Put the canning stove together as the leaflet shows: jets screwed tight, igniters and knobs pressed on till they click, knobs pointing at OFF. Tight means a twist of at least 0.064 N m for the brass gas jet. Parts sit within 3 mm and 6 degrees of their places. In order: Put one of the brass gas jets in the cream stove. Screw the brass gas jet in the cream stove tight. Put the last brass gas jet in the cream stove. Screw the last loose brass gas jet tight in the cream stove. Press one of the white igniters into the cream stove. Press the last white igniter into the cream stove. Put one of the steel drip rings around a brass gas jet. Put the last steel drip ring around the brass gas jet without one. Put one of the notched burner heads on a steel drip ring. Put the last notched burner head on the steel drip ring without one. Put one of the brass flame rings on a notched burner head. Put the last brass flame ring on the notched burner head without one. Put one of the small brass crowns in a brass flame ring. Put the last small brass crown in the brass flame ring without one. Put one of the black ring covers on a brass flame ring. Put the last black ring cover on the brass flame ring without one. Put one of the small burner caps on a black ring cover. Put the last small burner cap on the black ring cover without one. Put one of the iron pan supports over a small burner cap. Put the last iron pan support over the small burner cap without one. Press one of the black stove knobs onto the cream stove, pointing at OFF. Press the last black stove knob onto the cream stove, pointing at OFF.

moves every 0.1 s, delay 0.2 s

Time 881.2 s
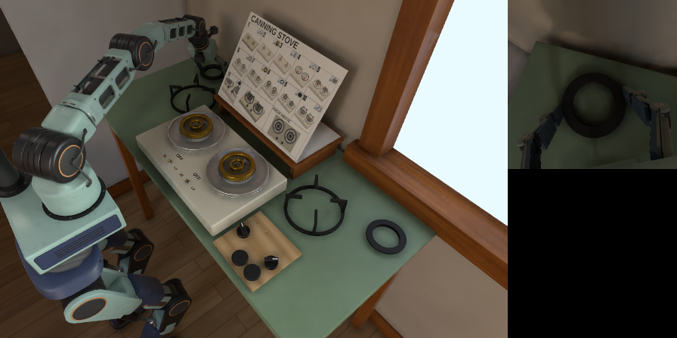C549 R459716581514591540594500466108e419631473

R488467481500502500500
R484472471499503500500
R483477459499503500500
R484482449499504500500
R487487442499505500500
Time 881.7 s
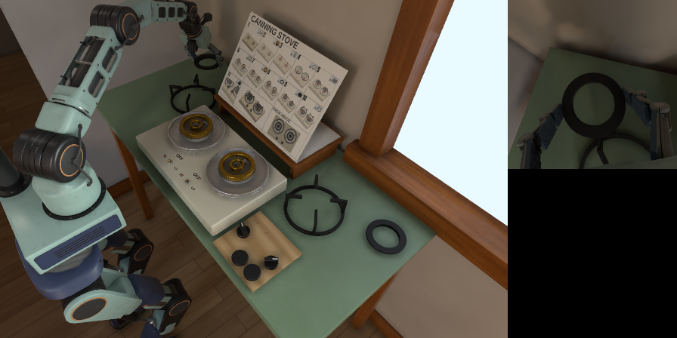C549 R454700573516590540593501463108e413607467

R490490440499505500500
R494491438498505501500
R498492436498505501500
R501493437499505500500
R503493436499506500500
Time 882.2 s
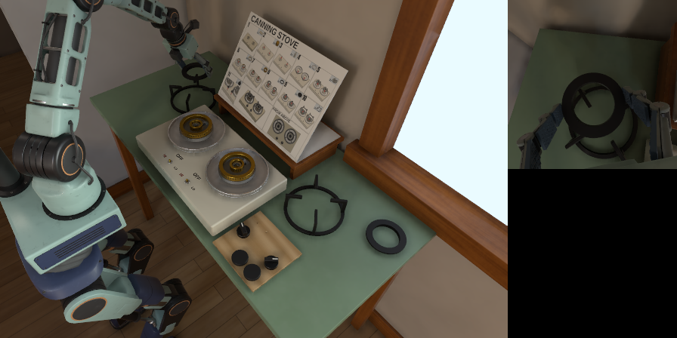C549 R447692539520590539589501454108e404575445

R504492438498506500500
R506491438498505501500
R508492439499505501500
R510493439499505500500
R511496441499504500500
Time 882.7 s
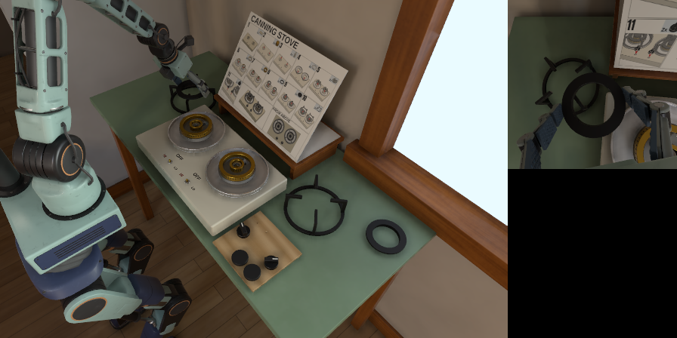C549 R449687505523590537584501446108e401561423

R511499447499504500500
R510504457499503500500
R507509468499502500500
R505513480
R503513490
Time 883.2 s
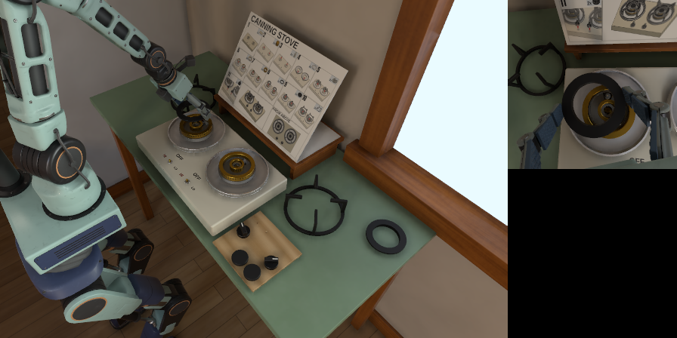C549 R453687477526590535580501440108e401556408

R501508496
R500503499
hold
hold
R500500501
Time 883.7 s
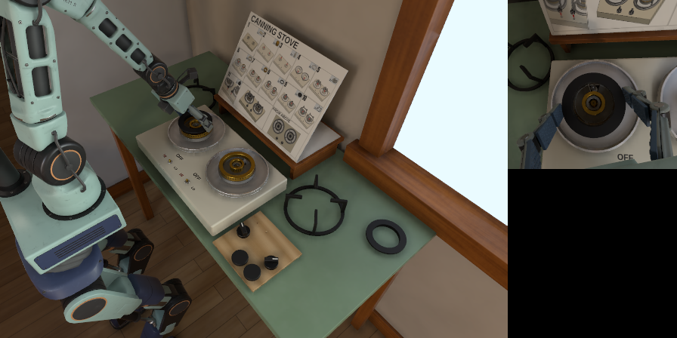C549 R454692473526590535580500440108e404557409

R500501501
R500504501
R501507500
hold
hold
R500500499
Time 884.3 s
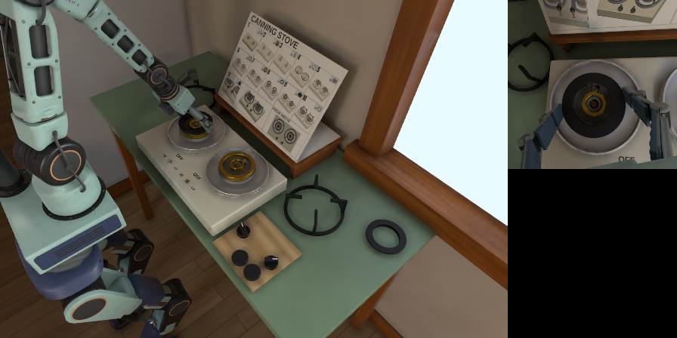C549 R454693474526590535580500440108e406558411

hold
R500500500500500501514
R500500500500500501511
hold
hold
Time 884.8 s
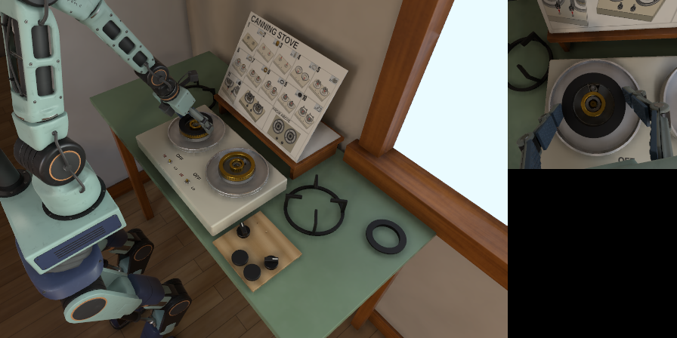C549 R454694474525590535580501440110e407558410

hold
hold
R501491499
R503482497500501500500
R509480490500502499505
R518485482500503500500
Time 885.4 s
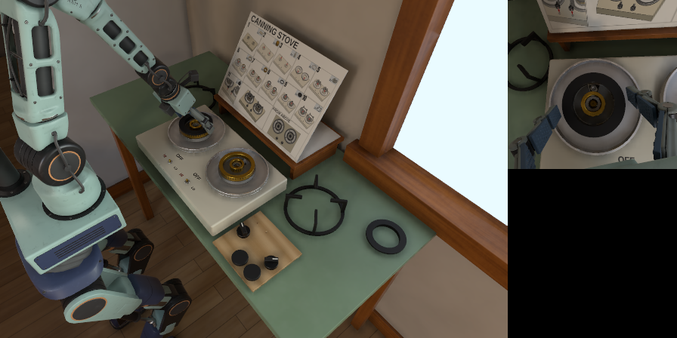C549 R455691473525590535580501440119e404557407

R529491471499505500500
R537495462499507500497
R542499458500508500500
R547504454500509500500
R550506453500510500500e521504499
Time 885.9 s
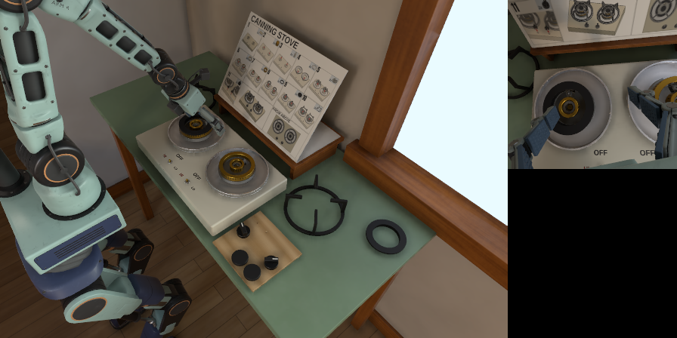C549 R466685461528591532575500434121e403555401

R551506454499511500500
R551505457499511500500
R553505456499512499500
R553505458499512499500
R552506461499512500500
